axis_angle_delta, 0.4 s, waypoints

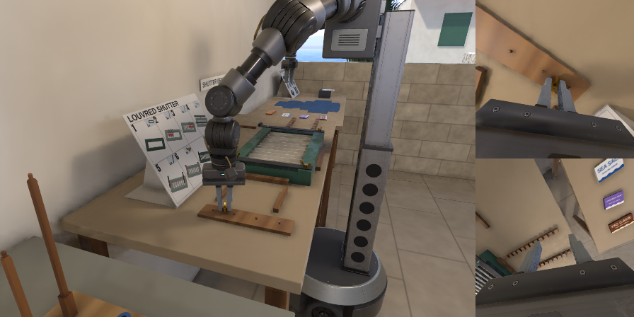R 372 -472 240, 0 0 -100, -29 -96 0, 54. L 309 711 30, 0 0 -100, 93 36 0, 14. Base. Camera 31 1357 446, 32 -87 -37, -94 -35 0

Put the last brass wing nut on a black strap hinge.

right position: 0.0 0.0 0.0
left position: 1.1 -13.3 5.8; rotation: -0.14 0.04 -0.99 0.9; gripper: 0.0
base: 0.0 0.0 0.0
